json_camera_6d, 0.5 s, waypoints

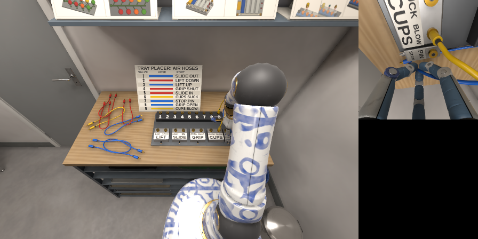R 289 73 801, 24 63 74, 63 -68 37, 4, tips 0 -9 147, 10 5 147, -8 7 148. Base. Head 0 50. Camera 733, 0 -64 -77
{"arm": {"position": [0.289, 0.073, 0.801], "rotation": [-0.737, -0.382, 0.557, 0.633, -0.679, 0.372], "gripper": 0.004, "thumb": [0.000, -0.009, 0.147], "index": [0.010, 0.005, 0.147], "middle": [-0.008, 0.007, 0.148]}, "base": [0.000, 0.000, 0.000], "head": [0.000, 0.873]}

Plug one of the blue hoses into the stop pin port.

{"arm": {"position": [0.303, 0.043, 0.771], "rotation": [-0.737, -0.383, 0.556, 0.633, -0.679, 0.372], "gripper": 0.000, "thumb": [0.000, -0.005, 0.142], "index": [0.007, 0.003, 0.147], "middle": [-0.003, -0.005, 0.142]}, "base": [0.000, 0.000, -0.001], "head": [-0.003, 0.871]}
